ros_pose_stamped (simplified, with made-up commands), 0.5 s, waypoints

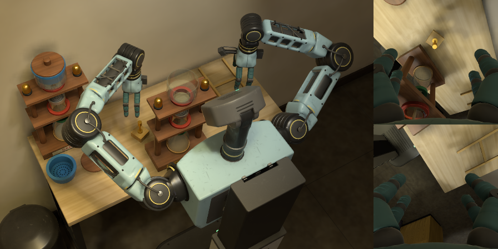R 328 -227 331, 0 0 -100, 87 -50 0, 83, tips 19 -50 131, 19 49 131, -19 49 131, -19 -49 131. L 476 105 226, -1 0 -100, 85 -53 0, 109, tips 19 63 131, 19 -62 131, -19 -62 131, -19 62 131. Camera -500 546 1671, 46 -32 -83, -50 -87 6
right_pose: {position: {x: 0.3279, y: -0.2269, z: 0.3309}, orientation: {x: -0.865, y: -0.501, z: 0.000, w: 0.001}}
right_gripper: {position: 0.0827}
right_thumb: {thumb_x: 0.0189, thumb_y: -0.0496, thumb_z: 0.1310}
right_index: {index_x: 0.0186, index_y: 0.0493, index_z: 0.1307}
right_middle: {middle_x: -0.0186, middle_y: 0.0494, middle_z: 0.1311}
right_ring: {ring_x: -0.0186, ring_y: -0.0491, ring_z: 0.1309}
left_pose: {position: {x: 0.4764, y: 0.1051, z: 0.2261}, orientation: {x: 0.874, y: 0.486, z: -0.004, w: 0.000}}
left_gripper: {position: 0.1086}
left_thumb: {thumb_x: 0.0191, thumb_y: 0.0627, thumb_z: 0.1309}
left_index: {index_x: 0.0186, index_y: -0.0621, index_z: 0.1313}
left_middle: {middle_x: -0.0186, middle_y: -0.0620, middle_z: 0.1313}
left_ring: {ring_x: -0.0186, ring_y: 0.0624, ring_z: 0.1308}

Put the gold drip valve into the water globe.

right_pose: {position: {x: 0.3286, y: -0.2268, z: 0.3306}, orientation: {x: -0.868, y: -0.497, z: 0.002, w: 0.001}}
right_gripper: {position: 0.0822}
right_thumb: {thumb_x: 0.0189, thumb_y: -0.0498, thumb_z: 0.1310}
right_index: {index_x: 0.0186, index_y: 0.0494, index_z: 0.1308}
right_ring: {ring_x: -0.0186, ring_y: -0.0492, ring_z: 0.1309}
left_pose: {position: {x: 0.4768, y: 0.1061, z: 0.1242}, orientation: {x: 0.905, y: 0.424, z: -0.003, w: 0.003}}
left_thumb: {thumb_x: 0.0190, thumb_y: 0.0626, thumb_z: 0.1310}
left_ring: {ring_x: -0.0186, ring_y: 0.0624, ring_z: 0.1307}
